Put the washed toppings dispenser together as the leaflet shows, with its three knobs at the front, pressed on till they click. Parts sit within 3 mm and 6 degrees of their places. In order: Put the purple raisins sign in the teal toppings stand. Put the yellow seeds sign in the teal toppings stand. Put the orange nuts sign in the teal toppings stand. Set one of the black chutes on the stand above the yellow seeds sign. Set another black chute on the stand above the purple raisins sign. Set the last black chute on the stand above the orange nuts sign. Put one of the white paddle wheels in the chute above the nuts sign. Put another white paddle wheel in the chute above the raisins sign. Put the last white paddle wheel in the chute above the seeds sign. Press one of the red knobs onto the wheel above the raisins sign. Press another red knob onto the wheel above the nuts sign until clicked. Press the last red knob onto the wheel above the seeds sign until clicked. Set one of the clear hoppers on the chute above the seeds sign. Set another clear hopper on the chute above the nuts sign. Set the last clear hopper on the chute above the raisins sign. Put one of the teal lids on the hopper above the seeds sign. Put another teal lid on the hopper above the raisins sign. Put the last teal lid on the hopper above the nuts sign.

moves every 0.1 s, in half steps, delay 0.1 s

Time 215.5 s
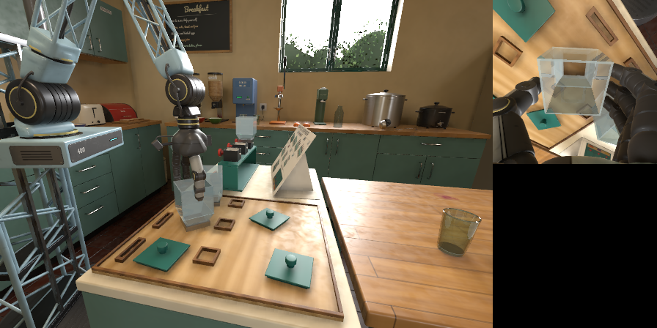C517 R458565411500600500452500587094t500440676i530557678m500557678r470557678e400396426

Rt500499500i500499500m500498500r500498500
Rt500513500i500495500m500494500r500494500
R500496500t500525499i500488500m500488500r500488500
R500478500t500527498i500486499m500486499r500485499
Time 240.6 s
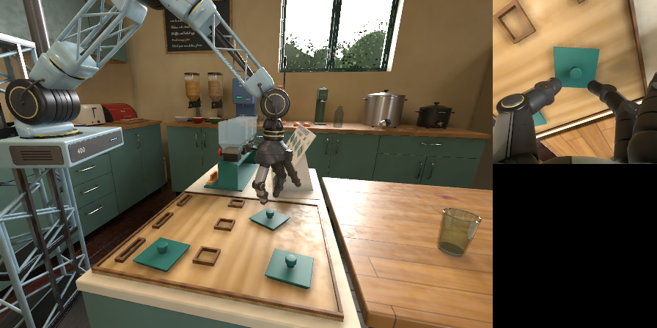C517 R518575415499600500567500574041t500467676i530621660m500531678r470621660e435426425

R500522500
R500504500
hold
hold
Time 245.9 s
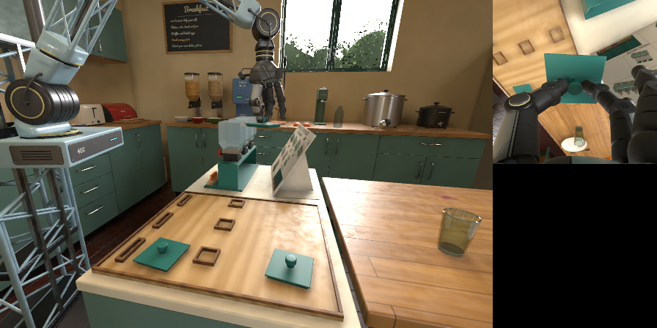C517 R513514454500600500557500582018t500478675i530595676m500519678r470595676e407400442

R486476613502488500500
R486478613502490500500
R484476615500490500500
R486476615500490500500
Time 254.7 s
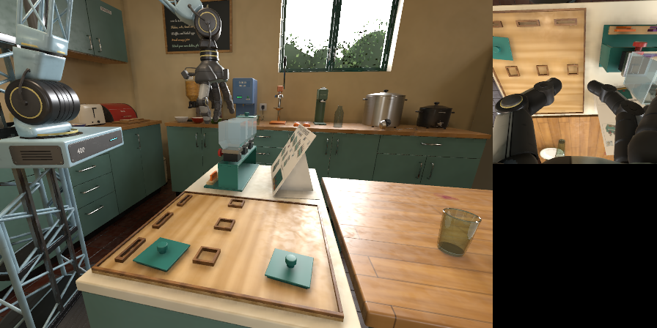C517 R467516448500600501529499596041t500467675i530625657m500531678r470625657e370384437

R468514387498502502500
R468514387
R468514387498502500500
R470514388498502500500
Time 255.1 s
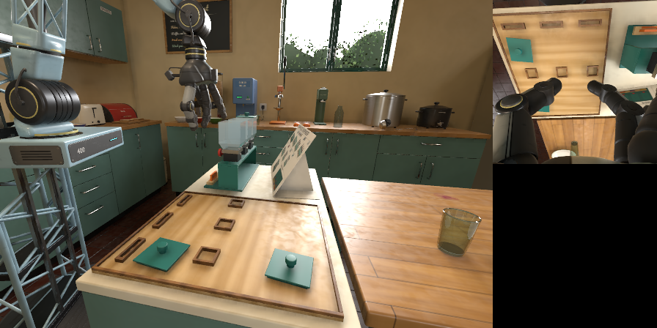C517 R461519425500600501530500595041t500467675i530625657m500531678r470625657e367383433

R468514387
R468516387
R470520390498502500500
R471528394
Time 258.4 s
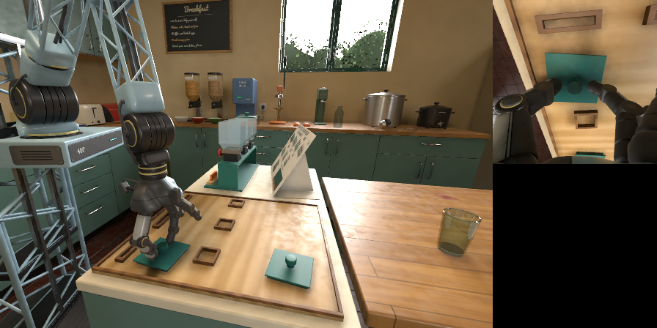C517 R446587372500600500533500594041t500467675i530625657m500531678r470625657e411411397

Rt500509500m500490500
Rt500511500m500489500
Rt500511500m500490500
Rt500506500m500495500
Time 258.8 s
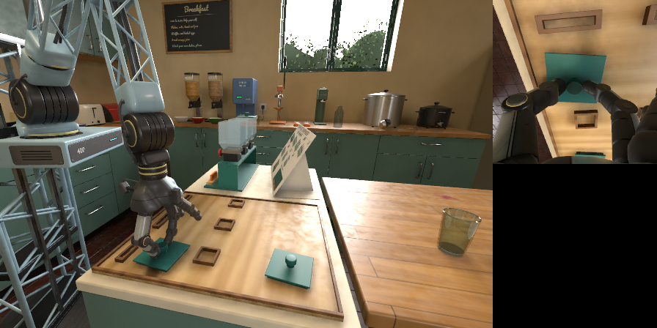C517 R446587372500600500533500594022t500475676i530625657m500521678r470625657e411411397

Rt500502499i500499501m500494497r500499501
Rt500505497i500494505m500487494r500494505
Rt500509496i500493506m500481492r500493506
Rt500510496i500492506m500483493r500492506
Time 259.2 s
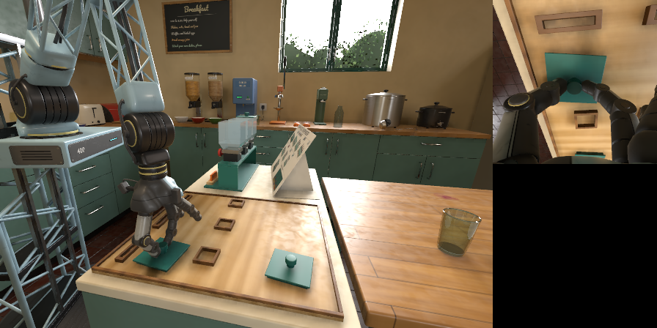C517 R446587372500600500533500594020t500476676i530622659m500520678r470622659e411411397

Rt500511496i500492506m500482493r500492506
Ri500492506r500492506
R500488500i500492505r500492505
R500468500i500492505r500492505
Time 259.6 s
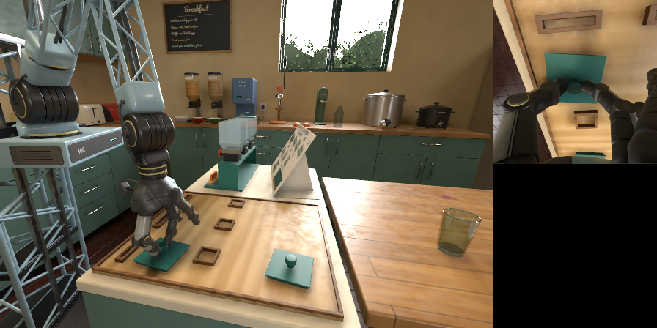C517 R446587372500600500533500594019t500477675i530612667m500519678r470612667e411411397

R500452500i500492505r500492505e474470528
R500450500i500492505r500492505
R502462500i500492505r500492505
R500480500i500492504r500492504
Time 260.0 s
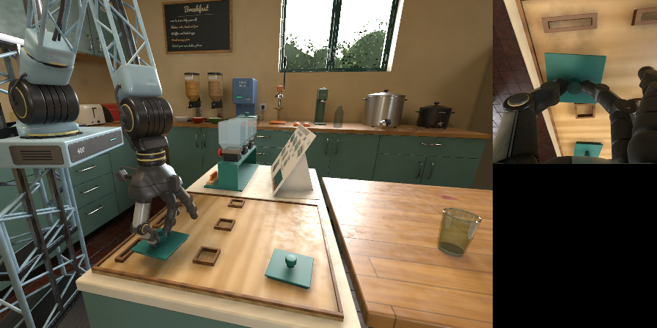C517 R446579372500600500534500594019t500477675i530602673m500519678r470602673e406406402

hold
hold
hold
hold
R500472500t500518493i500501499m500473488r500501499
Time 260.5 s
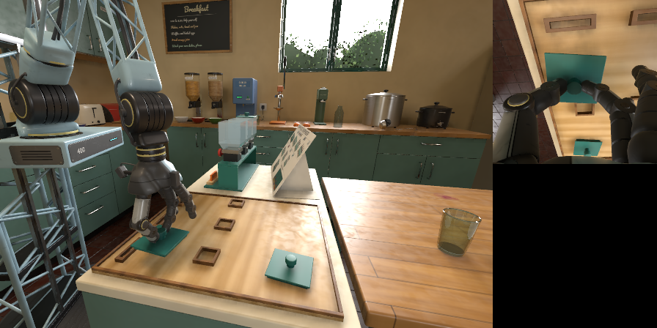C517 R446577372500600500533500594019t500477675i530596676m500519678r470596676e405404403

R500442502t500525489m500463481
R501408508i500501500m500462480r500501500
R503394516t500525489i500499501r500499501
R510390529
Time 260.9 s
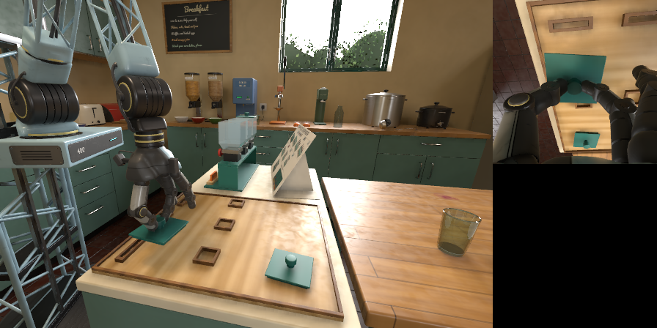C517 R446564373501600500534500594018t500477675i530597675m500519677r470597675e394396410

R513394543
R520404562
R523414576500498502500
R526428590
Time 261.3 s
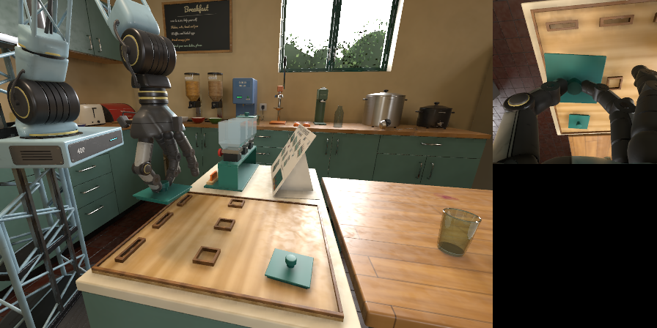C517 R449546380501600500533500594018t500478675i530596676m500519677r470596676e383389419

R529442598
R531454604502498500500
R533462607
R532466609502498500500
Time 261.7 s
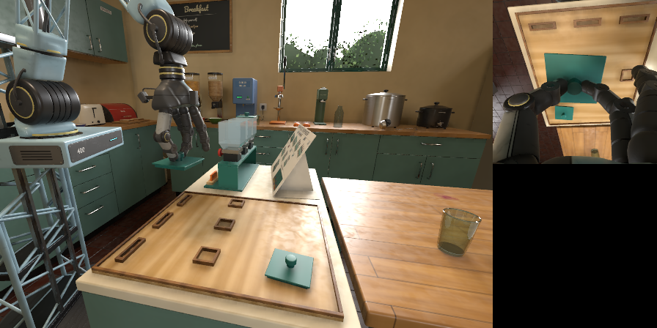C517 R454533399500600499532501595018t500478675i530596676m500519677r470596676e374385428

R532466609
R532466609502498502500
R530464608
R532466609502498500500
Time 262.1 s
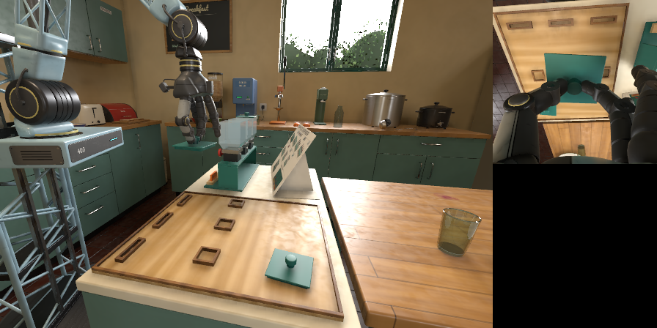C517 R460526421500600499531501595018t500478675i530596676m500519677r470596676e371384433

R530466608
R530466608502496500500
R530466608
R533466607
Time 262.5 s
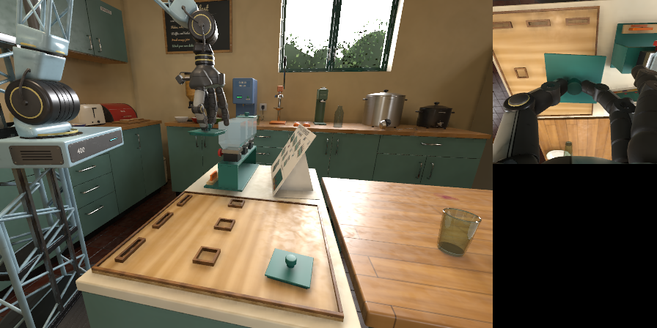C517 R466520443500600499530501595018t500478675i530596676m500519677r470596676e372384438

R532466609500498498500
R530466608
R530466608502498500500
R533466607502498500500
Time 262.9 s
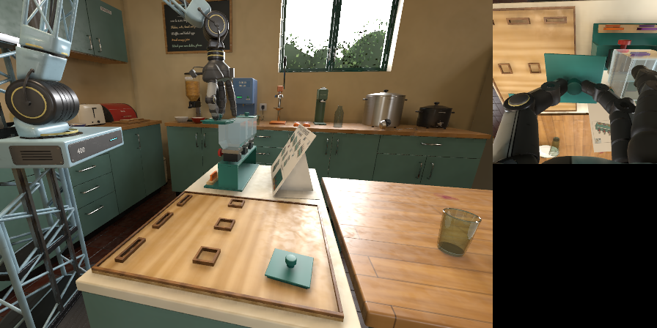C517 R473513465500600499528501596018t500478675i530596676m500519677r470596676e375385443

R533466607
R530466608500498500500
R530464608
R530466608502498500500e535518541
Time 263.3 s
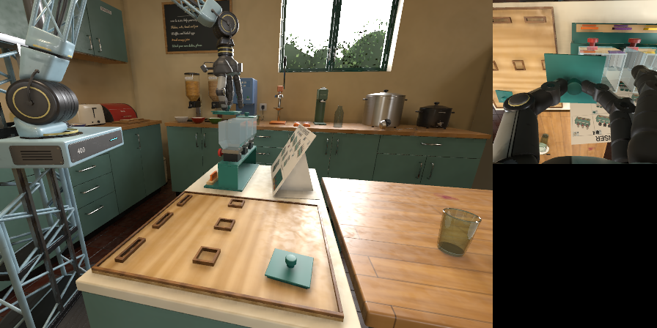C517 R479506486500600499527501596018t500478675i530596676m500519677r470596676e382388448

R530466608502498500500e535522545
R530466608
R533468607500498500500
R533474607
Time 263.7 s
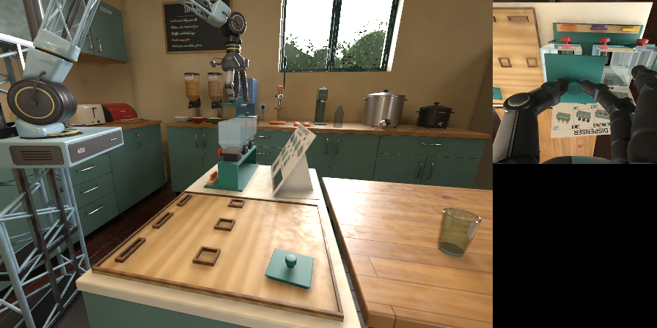C517 R485499508499600499526501596018t500478675i530595676m500519677r470596676e389392457

R529490602502496498500
R521536576
R513578543
R507592515
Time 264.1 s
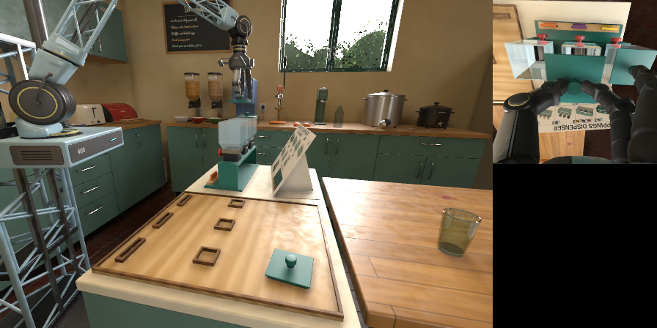C517 R491497528499600499524501597018t500478675i530596676m500519677r470596676e398399466

R502578504
R498544498
R498518498500500500500
hold
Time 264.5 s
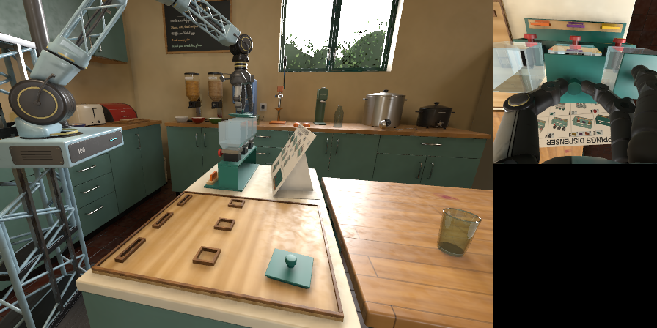C517 R491513530499600499524501597018t500478675i530595676m500519677r470596676e403403469

hold
R500498498
hold
hold
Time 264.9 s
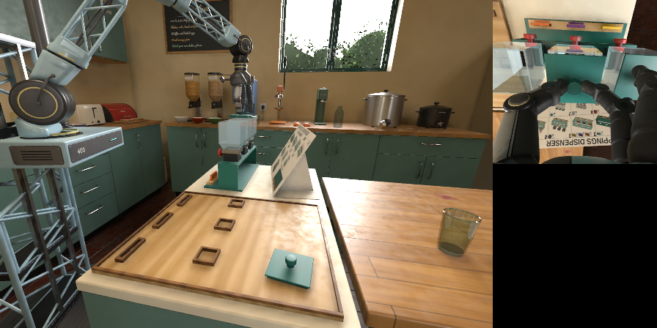C517 R492513530499600499524501597018t500478675i530595676m500519677r470596676e403403469

hold
R500498498
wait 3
R498502502
R496502502502502502500
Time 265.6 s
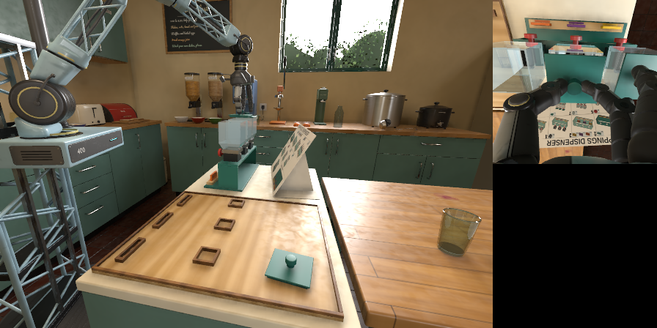C517 R492513530499600499524501597018t500478675i530595676m500519677r470596676e403403469

R496506502
R500508500
R500510500
R500510500
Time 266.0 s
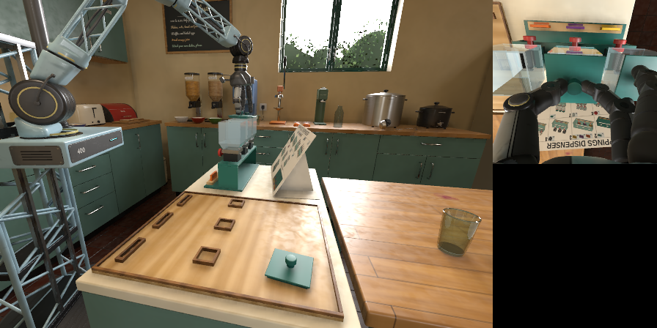C517 R491514530498600500525500597018t500478675i530595676m500519677r470596676e403403469

R500512498
R500512500
R500508500
hold
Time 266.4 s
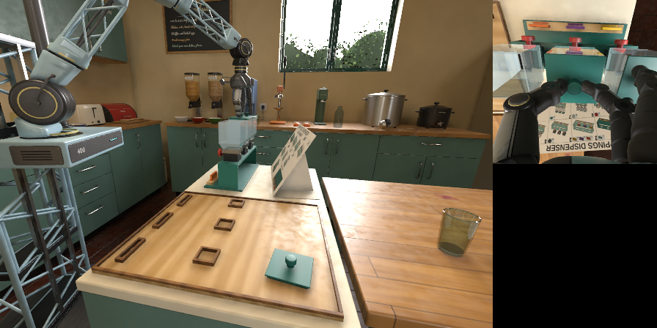C517 R491516530498600500525500597018t500478675i530595676m500519677r470596676e404404469

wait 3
R498500500
hold
hold
R500500500
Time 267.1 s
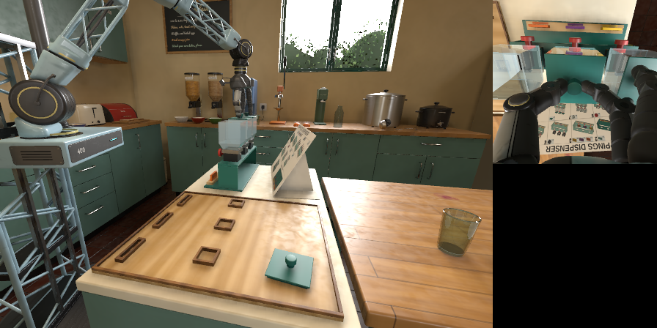C517 R491517530498600500525500597018t500478675i530595676m500519677r470596676e404404469

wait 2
R500500500t500513495m500480492
Rt500501500m500499500
Rt500499500m500501500
hold
Rt500500499
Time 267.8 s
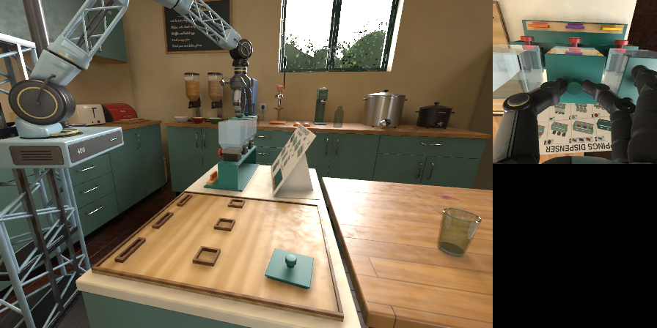C517 R491517530498600500525500597022t500476676i530595676m500521678r470596676e404404469

Rt500499500m500500499
Rt500496500i500502499m500505500r500502499
Rt500493500i500515492m500509500r500515492
Rt500492500i500520488r500519489
Rt500496500i500520487m500504500r500518489
Rt500499500i500514490r500514490
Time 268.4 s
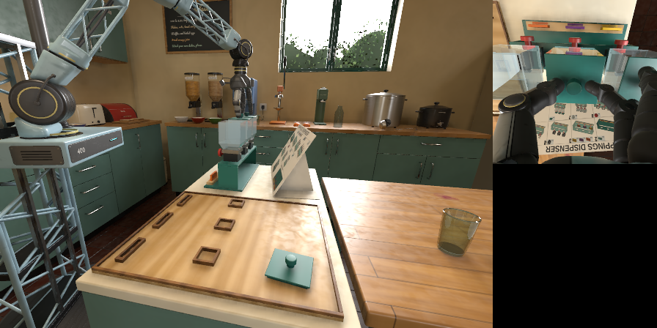C517 R491517531498600500525500597035t500470675i530608670m500528678r470607670e404404469

Rt500501500i500510492r500511491
Ri500506495
hold
Ri500504496r500504496
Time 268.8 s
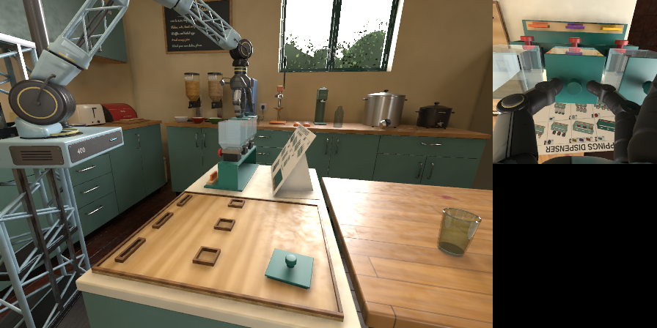C517 R491517530498600500525500597037t500469675i530622659m500529678r470621660e404404469

Ri500502498r500505496
Ri500502498
R500496500t500498500i500503497m500502500r500503497
R500472500
R500444496
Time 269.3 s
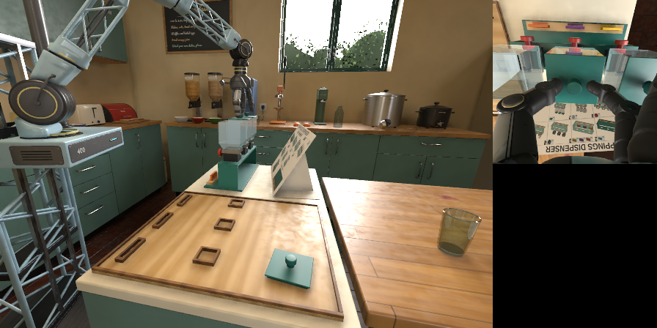C517 R491517530498600500525500597037t500469675i530622659m500529678r470625657e404404469

R504428476
R507434452
R515474423500502500500
R521512403
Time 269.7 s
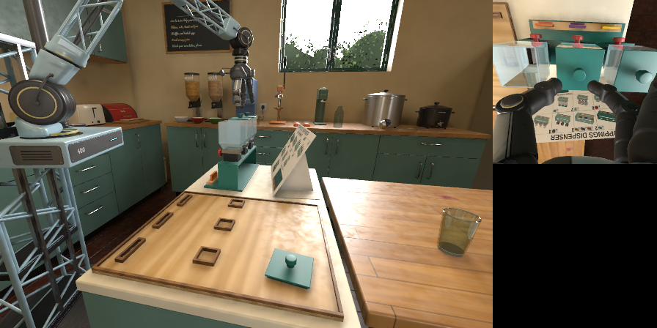C517 R492505526499600500525500597040t500467676i530622659m500531678r470625657e401400466

R522538391
R522540389500502500500
R520538391
R520536391500502500500i500504496
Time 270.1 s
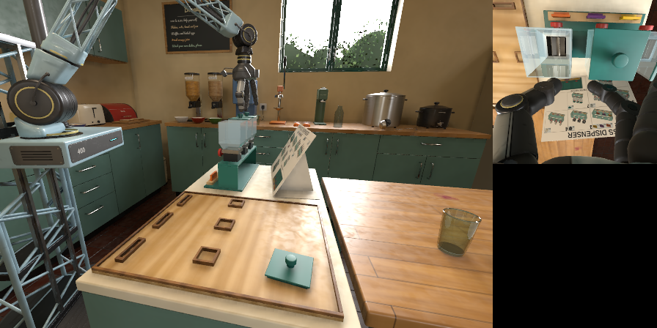C517 R496510506499600500526500596041t500467676i530622659m500531678r470625657e400398458

R522538391498502500500
R522538391
R522538391498502500500
R522538391500504500500
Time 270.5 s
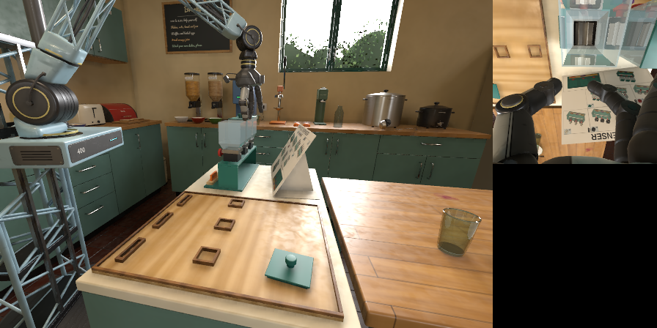C517 R500517484499600500527500596041t500467676i530622659m500531678r470625657e402398451

R522538391
R520538391
R520538391498502500500
R520538391e522512469
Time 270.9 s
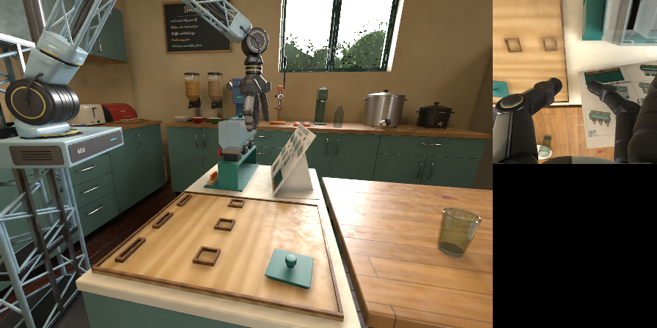C517 R505525462499600501529500596041t500467676i530622659m500531678r470625657e406400443

R522538391e522514469
R520536391500502498500
R522538391
R520538391
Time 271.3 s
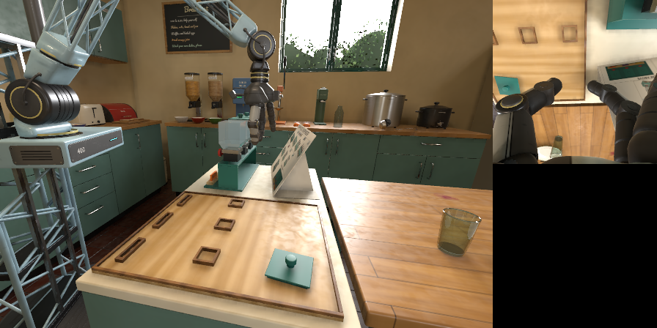C517 R509533441499600500530500595041t500467676i530622659m500531678r470625657e411403436

R520538391498502500500
R522538391498504498500
R522536391
R520538391
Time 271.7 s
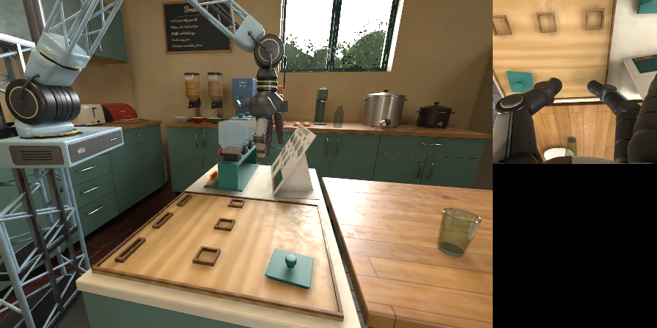C517 R513540419499600500532500595041t500467676i530622659m500531678r470625657e417408426

R520538391500502500500
R520538393
R522538393
R520538391498502498500
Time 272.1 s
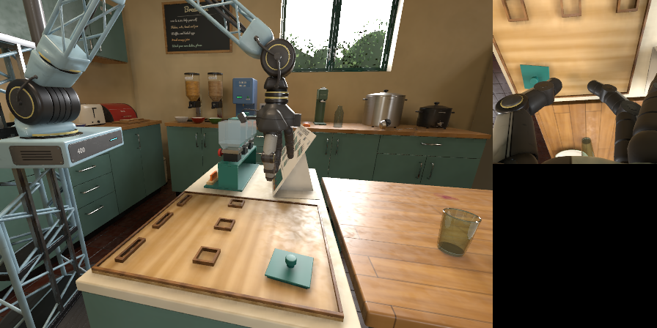C517 R518548397499600501533500594041t500467676i530622659m500531678r470625657e423416416

R520540393498504498500
R519544397
R519556407
R516568419
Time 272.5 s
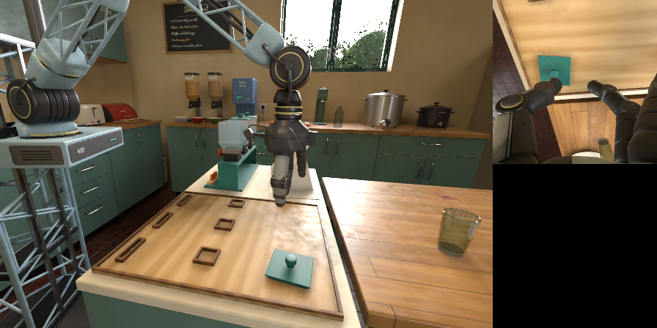C517 R522556376499600500535500594041t500467676i530622659m500531678r470625657e429425404

R512578441e532556470
R507582460498502498500
R503580480
R501570490
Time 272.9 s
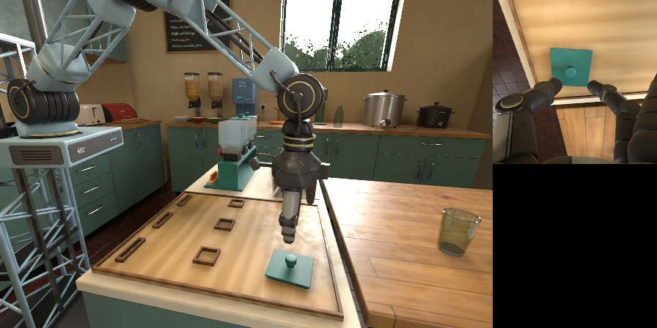C517 R525571362499600501535500594041t500467676i530622659m500531678r470625657e436437397

R500542496
R500516500
hold
hold
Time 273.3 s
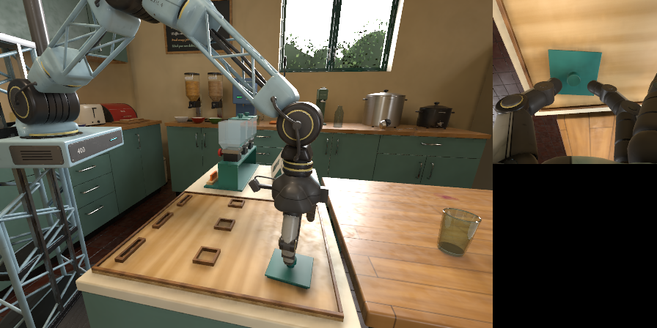C517 R525581361500600500536500593041t500467676i530622659m500531678r470625657e439442395

hold
R500514498
R500528496
R500536498
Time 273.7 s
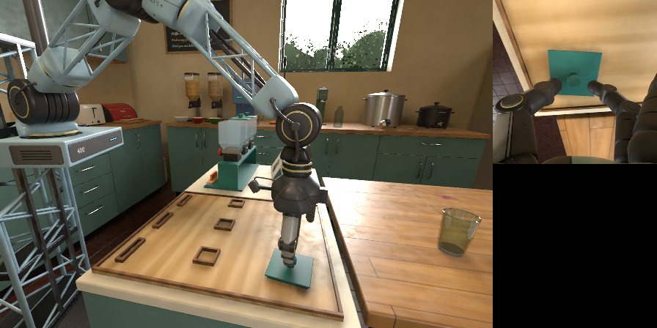C517 R525583361500600500536500593041t500467676i530622659m500531678r470625657e439443395

R500530500
R500518502
R500508500
hold
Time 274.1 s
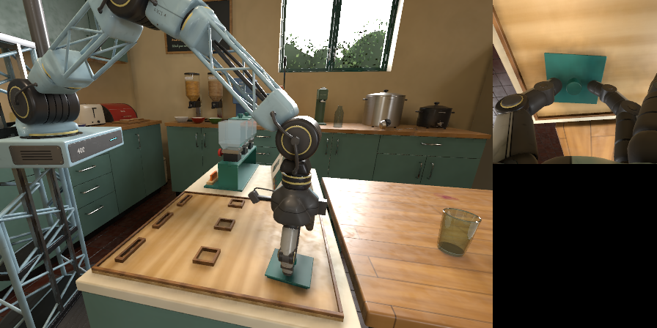C517 R525588361500600500536500593041t500467676i530622659m500531678r470625657e441446394

hold
R500500500
Rt500501500i500503498m500499500
Rt500505500m500495500
Rt500508500m500492500
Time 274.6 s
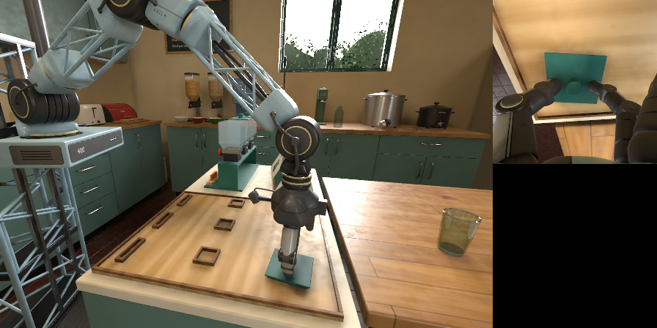C517 R525588361500600500536500593040t500467676i530623659m500531678r470625657e441447394

Rt500510500m500490500
Rt500511500m500489500
Rt500501500m500499500
Rt500503499i500497502m500494498r500497503
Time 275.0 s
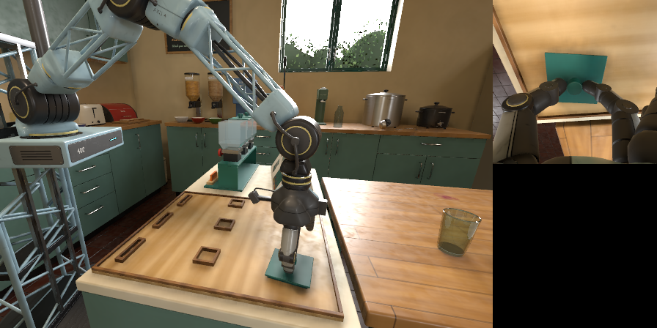C517 R525588361500600500536500593022t500476676i530624657m500522678r470625657e441447394

Rt500507497i500493506m500487495r500493506
Rt500510496i500492506m500483493r500493506
Rt500510496i500492506r500492506
R500496500t500511496i500492506m500484494r500492506
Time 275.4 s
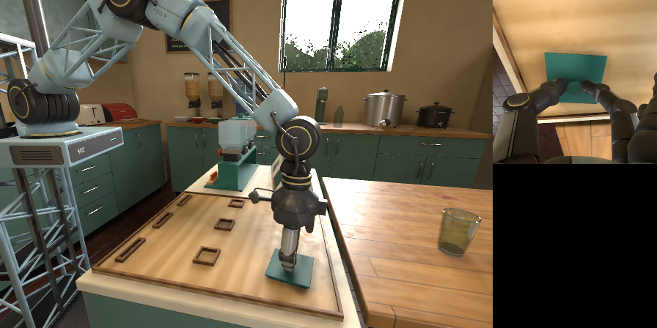C517 R525588361500600500536500593020t500476675i530619662m500520677r470619661e441447394

R500478500i500492505r500492506
R500458500i500492505r500492505
R500448500i500492505r500492505
R498454500i500492504r500492505
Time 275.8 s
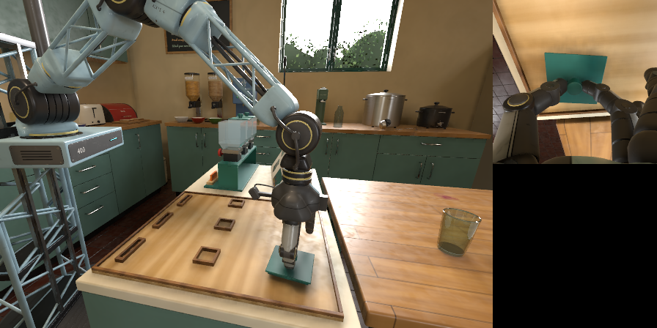C517 R525584361500600500536500593020t500477675i530609668m500520677r470610668e439444394

R500472500i500493504r500492505
Ri500493504r500493504
hold
Ri500494503
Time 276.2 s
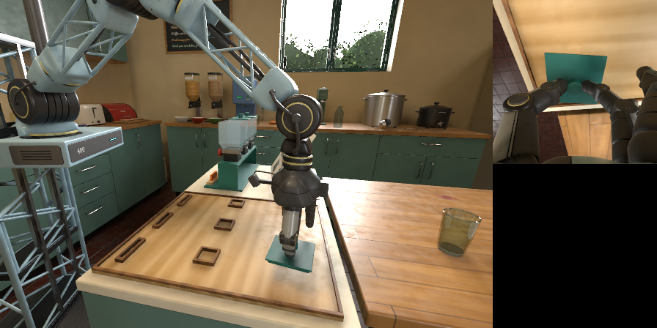C517 R525578361500600500536500593020t500477675i530600673m500520677r470601674e437441395

hold
R500482500t500518494i500500501m500474489
R500450502t500525490i500501500m500464482
R497416510t500525489m500463481r500499500
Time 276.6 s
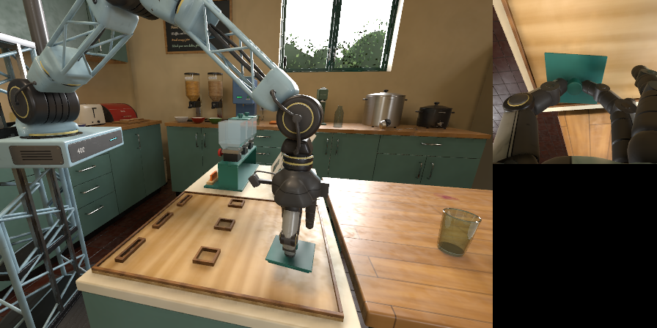C517 R525577361500600500536500593019t500477675i530596676m500520677r470599675e437440395

R492396522i500498500
R487394539m500462480r500498500
R482400557r500497501
R479412575500498502500
